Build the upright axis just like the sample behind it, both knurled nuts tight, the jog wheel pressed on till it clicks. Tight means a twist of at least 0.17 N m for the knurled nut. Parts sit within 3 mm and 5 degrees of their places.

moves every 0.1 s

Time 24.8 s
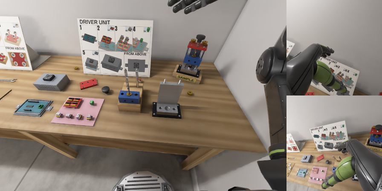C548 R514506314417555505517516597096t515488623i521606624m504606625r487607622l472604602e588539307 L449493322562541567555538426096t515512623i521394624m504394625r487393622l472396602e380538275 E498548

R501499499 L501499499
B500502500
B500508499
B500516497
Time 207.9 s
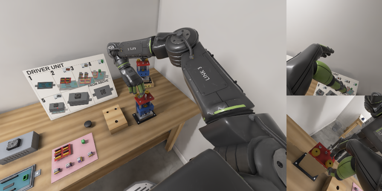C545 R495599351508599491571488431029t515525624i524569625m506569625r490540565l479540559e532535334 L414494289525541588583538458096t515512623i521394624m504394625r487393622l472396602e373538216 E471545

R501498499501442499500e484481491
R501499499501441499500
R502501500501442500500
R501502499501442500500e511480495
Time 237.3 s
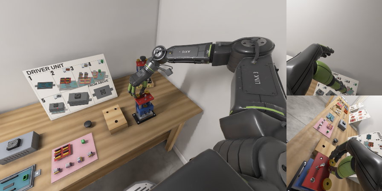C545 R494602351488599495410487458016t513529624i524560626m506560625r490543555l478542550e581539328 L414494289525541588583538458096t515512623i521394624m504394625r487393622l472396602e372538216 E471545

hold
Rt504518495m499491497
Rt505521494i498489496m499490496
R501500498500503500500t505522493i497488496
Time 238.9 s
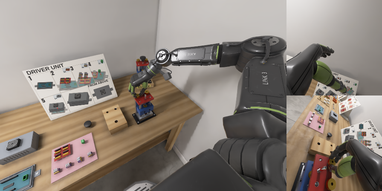C545 R494602351488599497403487478009t514534624i524559626m505557625r490543555l478541550e586538325 L414494289525541588583538458096t515512623i521394624m504394625r487393622l472396602e372539216 E471545

R500499498500501500500t502507498i499495498m501497499r500497508l501498507
R500499498500506500500t502508498r500500503l501500502e505504498
R500499498501511500500t502510498m500495499r500500497
R500499498501508500500t503512497m500496498r500500497e506502497
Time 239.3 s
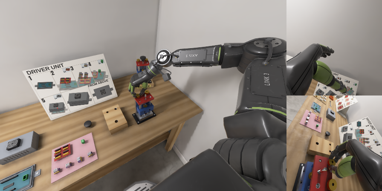C545 R494602351488599498402488487010t513533624i525559625m506558625r490541561l479540555e588538325 L414494289525541588583538458096t515512623i521394624m504394625r487393622l472396602e372538216 E471545

Rt503510498m500496498r500500497l500500498
Rt503507498i498496499m500497498l500500498
Rt503505499i498496499m500497499r500501498l500501498
R500499498500501500500t503503499i499497499m501498499r500501500l500501500
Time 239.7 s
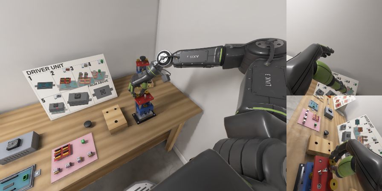C545 R494602351488599499401488489011t512533624i524560626m506559625r490541558l479541553e588539324 L414494289525541588583538458096t515512623i521394624m504394625r487393622l472396602e372539216 E471545

R500500498500506500500i499497499r500500502l500500502
R500500498500510500500t502503499r500500503
R501500498500508500500t502506499i499496499m500497499l501499502e503500498
Rt502511498l501500500
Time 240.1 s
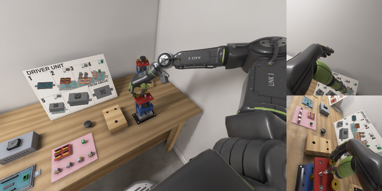C545 R494602351488599500401488499012t514532624i524559625m507559625r490541561l479540555e589538323 L414494289525541588583538458096t515512623i521394624m504394625r487393622l472396602e372539216 E471545

Rt502514496i499493497m499493497r500501498l500500498
Rt502512497i499493498
Rt501509498i499495499m500495498r500501497l500500498
Rt501508498i498497499m500497498r499501497l500501498
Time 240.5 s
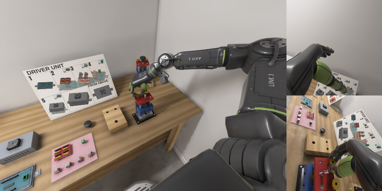C545 R494602351488599500401488500011t515533624i525559626m506559625r490542558l478540553e589538323 L414494289525541588583538458096t515512623i521394624m504394625r487393622l472396602e372539216 E471545

Rt500506499i498498499m500498499
Rt500505499i499497499m500497499r500499500l500500501
R500499499t500503500i500498500m500498500r500499501l500500501
Rt500501500i501500500m501500500r500500501l500499501
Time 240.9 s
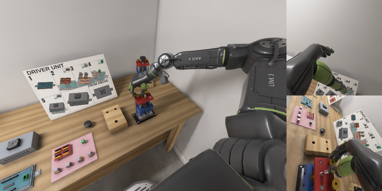C545 R494602351488599500401488500012t515533625i524560626m506559626r490542557l478541553e589538323 L414494289525541588583538458096t515512623i521394624m504394625r487393622l472396602e372539216 E471545

Rt500496500i500505500m500504500r500500501
Rt500491499i500510499m500510499r500499504l501499503
R500499498500490500500t500492499i499508499r500499505l501499504e497509504
R500497498500473500500t500496500m500505500r500499505l501499505
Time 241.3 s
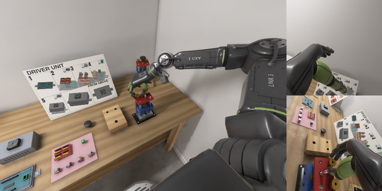C545 R494602351488599499401488494028t515525624i524568625m506568625r490541561l478540555e589540324 L414494289525541588583538458096t515512623i521394624m504394625r487393622l472396602e372539216 E471545

R500496498500460500500r500500502l500500502
R499496499500451501500t500501500r500500502l500500502
R499497499499447500500r500500502
R499500499499446500500
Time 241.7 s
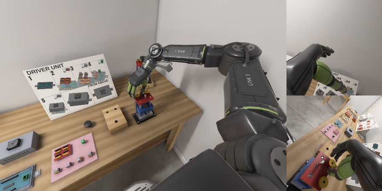C545 R494601351491599492426488433030t515525624i524569625m506569625r490541564l478539558e574544332 L414494289525541588583538458096t515512623i521394624m504394625r487393622l472396602e372539216 E471545

R499501499500449500500l501500501
R500501499500468500500r500499501
R501501499500488499500t500505500i500496500m500495500
Rt500499500i500490500
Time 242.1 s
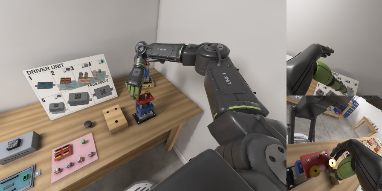C545 R495602351495599488467487407028t515525624i524569625m506568626r490540566l479539559e560546336 L414494289525541588583538458096t515512623i521394624m504394625r487393622l472396602e373538216 E471545

Rt500499500m500495499
Ri500496500m500495500
Rt501504500i500501500m500498500
Rt501513497i499497499m500496498r500500498l500500499
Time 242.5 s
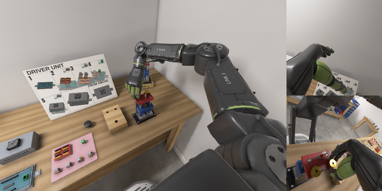C545 R495602351496599488467487407022t515525624i524561625m506562626r490540566l479539559e559546337 L414494289525541588583538458096t515512623i521394624m504394625r487393622l472396602e372538216 E471545

Rt502523494i498492497m500492496r500500497l500500497
Rt502527490i498488495m500488494r500500497
Rr500500497l501500497
Rt502526491i498487496m499486495r500500497
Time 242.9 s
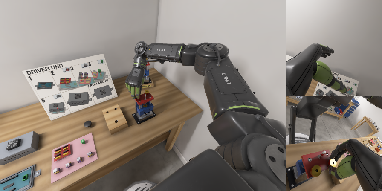C545 R495602351496599488466488407011t516533623i523557623m506560624r490540563l479539556e559546336 L414494289525541588583538458096t515512623i521394624m504394625r487393622l472396602e372538216 E471545

Rt502523491i498491497m499489495r500500497l501501498
Rm499488495r500500497l500500498
Rl500500498
Rr500501497l500500498
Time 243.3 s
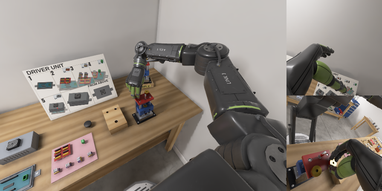C545 R495602351496599488466487407012t516532623i523558624m505560625r490540559l479540553e559546336 L414494289525541588583538458096t515512623i521394624m504394625r487393622l472396602e372538216 E471545

hold
hold
R499499498500506500500t502525490i498489496r500501499l500501499
R498499498500513500500
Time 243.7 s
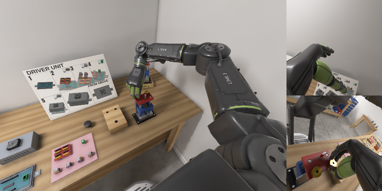C545 R495602351495599488461488409014t515531623i523558624m505562625r490541557l479540552e560546336 L414494289525541588583538458096t515512623i521394624m504394625r487393622l472396602e372538216 E471545

R499499499500516501500t502528489m500486493r499501499l500501499
R499499499500516501500
R498499498500517500500
R497499498500517500500t506527489m500484492r500501499l500501500
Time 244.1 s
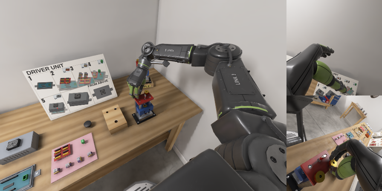C545 R495602351493599490441488420015t511531623i524558624m506563625r490542556l478541551e567546335 L414494289525541588583538458096t515512623i521394624m504394625r487393622l472396602e372539216 E471545

R497499499501517500500
R497499499501517501500
R498499499500517501500t509527490r500501500
R498499499500515501500
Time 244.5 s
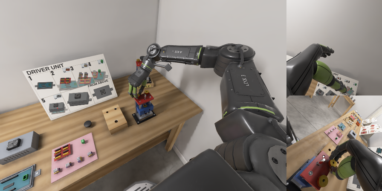C545 R494602351490599492424488436015t510530623i524558625m506562625r490543556l478542551e575546332 L414494289525541588583538458096t515512623i521394624m504394625r487393622l472396602e372539216 E471545

R498499500500510500500t511528489m499485493
hold
Rt512528489
hold
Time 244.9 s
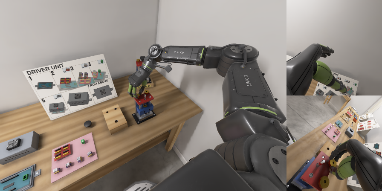C545 R494602351490599492421488440016t510530623i524559625m506562625r490543556l478542551e577545332 L413494289525541588583538458096t515512623i521394624m504394625r487393622l472396602e372539216 E471545

R499499500500502501500
R499499500500507501500t513528489i497488495
R499499500500511500500
R499499500501509500500
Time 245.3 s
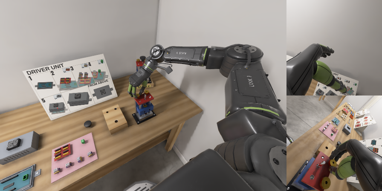C545 R494602351490599493416488448016t511530623i523559625m506562625r490543556l478542551e579545331 L414494289525541588583538458096t515512623i521394624m504394625r487393622l472396602e372539216 E471545

hold
Rt513529489i498487495
hold
R499499500500502500500
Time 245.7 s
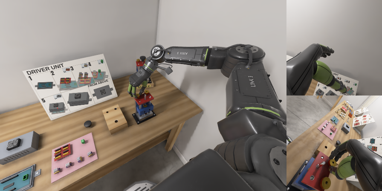C545 R494602351489599494415488449015t512530623i525559625m506562625r490543556l478542551e580545330 L414494289525541588583538458096t515512623i521394624m504394625r487393622l472396602e372539216 E471545

R499499499500509500500t514528489i496486494
R499500499500516500500e513495493
R500500499500519501500
R500499500500519501500t507527489m500487494
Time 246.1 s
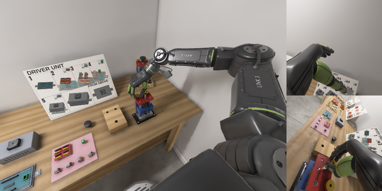C545 R494602350488599496406487468000t528544619i522556624m505560624r490543556l478542551e584544328 L414494289525541588583538458096t515512623i521394624m504394625r487393622l472396602e372539217 E471545

R500499503501513500500t493522491i499489496
Rt491510496i499489496m500487494
Rt491508497m500488495
Rt490507498i498490497m500489496
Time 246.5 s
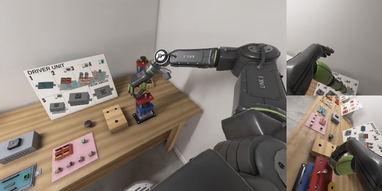C545 R494602350488599497404488475000t528548618i522555624m506557625r490543556l478542551e586543327 L413494289525541588583538458096t515512623i521394624m504394625r487393622l472396602e372539217 E471545

Rt493504499i499492497m500490496
R504499504t493498502i500497499m500495498r500499502l501499501
Rt491486505i501507501m500504500r500497504l501499503
Rt490477506i501513501m500511500r500498508l501498507
R504499504500497500500t489474506i501512501m501511500r500499505
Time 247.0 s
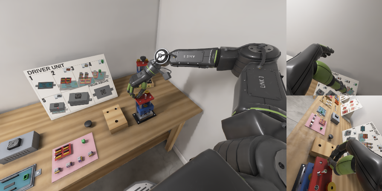C545 R493601350488599497404488475004t528545619i524564625m506564625r490540562l479540556e587543327 L413494289525541588583538458096t515512623i521394624m504394625r487393622l472396602e373539217 E471545

R505498504500482500500t487471506l500499504
R505500503501466500500t485471505r500500502
R502501502500458500500t483479501l500500501
R499499500499455500500t495499500r500500502l500500501
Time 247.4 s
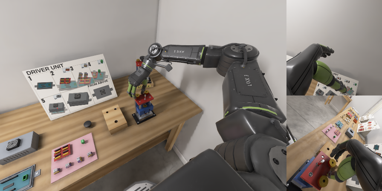C545 R494601351491599492427488432040t510514624i524568625m507569625r490541565l479540559e576545331 L413494289525541588583538458096t515512623i521394624m504394625r487393622l472396602e372539216 E471545

R498500499500455500500t502508500r500500502
R499501497500459500500t505510500e451502512
R500501497500473500500
R501501498t501507500i500495500m499495501
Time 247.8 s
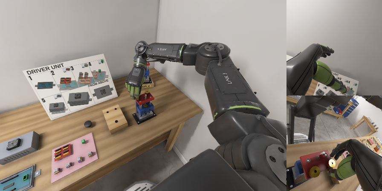C545 R495602351495599488467487407030t514524624i524568625m507569625r490540566l478540559e560546336 L414494289525541588583538459096t515512623i521394624m504394625r487393622l472396602e373538216 E471545

Rt501510500m500490500
R502500500t501500500i499495500m500495500
Ri499495500m500495500
Rt502509498i499497499m499498499r500500499
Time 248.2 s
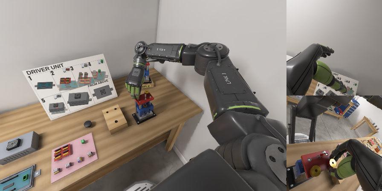C545 R494602351495599488467487407022t515525625i523562626m506562626r490540566l478540559e559546336 L414494289525541588583538458096t515512623i521394624m504394625r487393622l472396602e372538216 E471545

Rt502521494i499493497m499493496r500500497l501500498
Rt502527491i499491496m499490495
Rt502522493i499492497m500492496r500500497l501500497
Rt503524492i498491497m500491496r500500497
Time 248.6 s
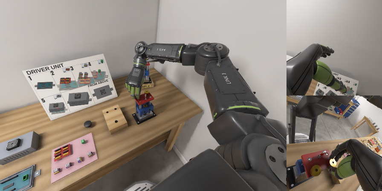C545 R495602351495599489467488407017t514529624i524561624m506561624r490540563l479540557e559546336 L414494289525541588583538458096t515512623i521394624m504394625r487393622l472396602e372538216 E471545

Rt503526491i498490496m500489495r500500497l500500498
Rt504527490i498489496r500500497l500500498
Rr500500497l500500498
Rl500501498
Rt504527490r500501497l500501498
hold
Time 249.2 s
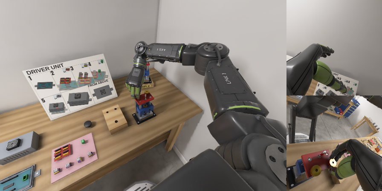C545 R495602351495599489467488407017t514529624i523561624m506561624r490541558l479541553e559546336 L414494289525541588583538458096t515512623i521394624m504394625r487393622l472396602e372538216 E471545

Rl500501498
hold
R500498498500501500500t504531487i498487495m499487494r499501499l500501499
R500498498500506500500t505534485i498486494m499485493
R500498498500513500500i498485494r500502499
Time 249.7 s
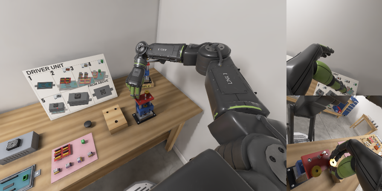C545 R495602351495599489461488409016t513530624i524560624m505561625r490542556l478542551e560546336 L414494289525541588583538458096t515512623i521394624m504394625r487393622l472396602e372538216 E471545

R500498497500516500500t506534485
R500498497500516500500
R500498498499516501500
R499498498499517501500t509533486i496487495
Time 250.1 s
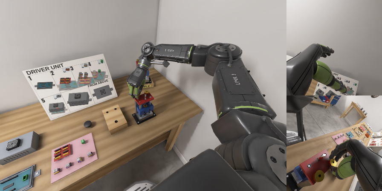C545 R495602351492599490441487420015t510531623i525560624m505561625r490543556l478542551e567546334 L414494289525541588583538458096t515512623i521394624m504394625r487393622l472396602e372538216 E471545

R499498498500517500500t511531487
R499498498500517500500
R499498497500516500500t506528488i498487495m500487494
R499498498500515501500t505527489i499488496m500488494
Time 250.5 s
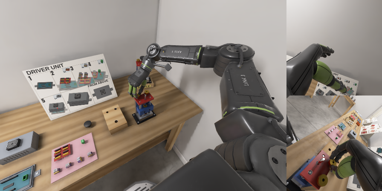C545 R494602351491599492424488436011t510534623i523559624m505560624r490543556l478542551e574546332 L414494289525541588583538458096t515512623i521394624m504394625r487393622l472396602e372538216 E471545

R499498498500510501500m500488494
Rt507524491i498490497m501489495
R499499498500501500500t507522493i497491497
Rt507520494i497491497m501490496
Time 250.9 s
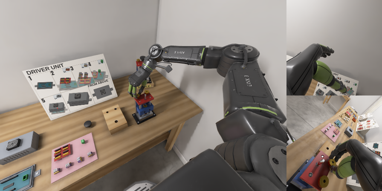C545 R494602351490599493420487441013t510532624i525560625m506560625r490543556l478542551e577545331 L414494289525541588583538458096t515512623i521394624m504394625r487393622l472396602e372538216 E471545

R500499497500501500500t507518494i497492497m500492496
R500499498500506500500t506517495m499492497
R500499497500510500500t505514496i499494498m500494497
R500498497500508500500t505515496m500494498
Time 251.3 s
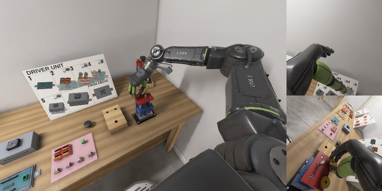C545 R494602351489599494415488449009t512534623i524559625m506558624r490543556l478542551e579545330 L414494289525541588583538458096t515512623i521394624m504394625r487393622l472396602e372538216 E471545

hold
Rt505514496
Rt504512497i499495499m500495498
R500499497500501500500t504510497i499496499m500497498
R500499497500506500500t504508498i499497499m500497499
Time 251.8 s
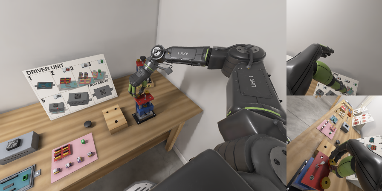C545 R494602351489599494413488451010t512533624i525559625m506558625r490543556l478542551e580545329 L414494289525541588583538458096t515512623i521394624m504394625r487393622l472396602e372538216 E471545

R500500497500511500500t504506498m500498499r499500501
R501500497500513500500t504506499i499498500m500499500r499499502l501499501e511496494
R501500497500513500500i499497500m500497499r500499502l501499502
R500500497500512500500t504510498i499495499m500495498
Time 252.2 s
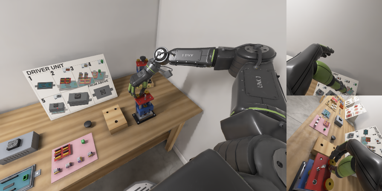C545 R494602351488599496406488468012t514532624i524559626m506559626r490542558l479541552e585544327 L414494289525541588583538458096t515512623i521394624m504394625r487393622l472396602e372539216 E471545

R500500497500510500500t502510498m500495498r500500499l500501500
R500501498500506500500t502508498i499497499m500496499
Rt501506499i499499500m501498499r500500501l501500500
Rt501505499m501497499l501499501
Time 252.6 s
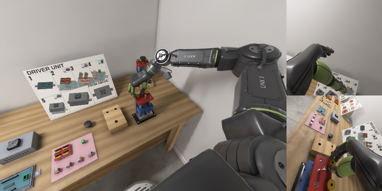C545 R494602351488599497404488475012t514532625i524558626m506560626r490542558l478541552e587543326 L414494289525541588583538458096t515512623i521394624m504394625r487393622l472396602e372539216 E471545

Rt501505499m501497499r500499503l501499502
Rt501504499i500500499m500498499r500499503l500499503
R501500498t501502500i500501500m500499500
Rt501498500i500504500m500502500r500500502
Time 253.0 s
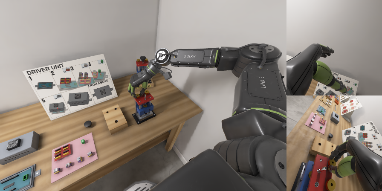C545 R494602351488599497404488475014t514531625i524559625m506561626r490541561l478540556e587543326 L414494289525541588583538458096t515512623i521394624m504394625r487393622l472396602e372539216 E471545

Rt501492500i500510500m500509500r500500502l501499502
R500500499t501492499r500499503l501499503
Rt501495499r500499503
R500499499t500499500m500501500l500500502
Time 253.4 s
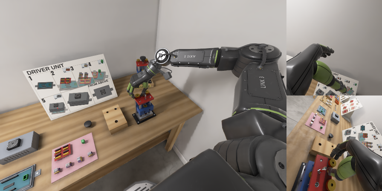C545 R494602351488599497404488475030t515524624i524569625m506569626r490540565l479539558e587543326 L414494289525541588583538458096t515512623i521394624m504394625r487393622l472396602e372539216 E471545

R500494499r500500502
R500488499t500501500
R500481500
R501476499
